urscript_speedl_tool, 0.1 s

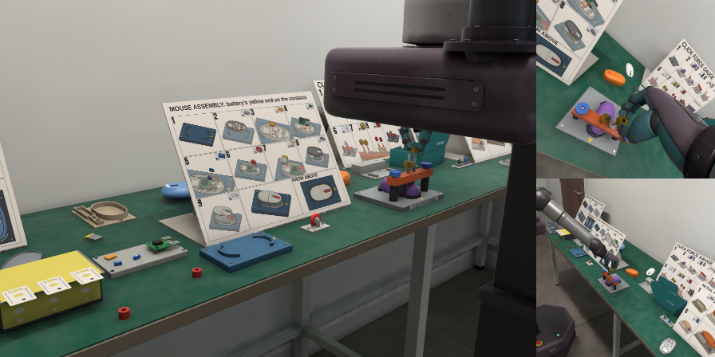R 365 246 1213, 0 100 1, -65 -1 76, 14, tips 14 32 124, 23 59 125, 6 61 126, -10 43 56, -22 42 51. Base. Camera 1187, 0 27 96, 100 -1 0

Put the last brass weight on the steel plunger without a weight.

speedl(in_tool([-0.002, 0.000, 0.019, 0.00, 0.00, 0.00]), a=5)
rq_move(254)
set_thumb([0.000, 0.000, 0.000])
set_index([0.000, 0.000, 0.000])
set_middle([0.000, 0.000, 0.000])
set_ring([0.000, 0.000, 0.000])
set_little([0.000, 0.000, 0.000])
set_base([0.000, 0.000, 0.00])
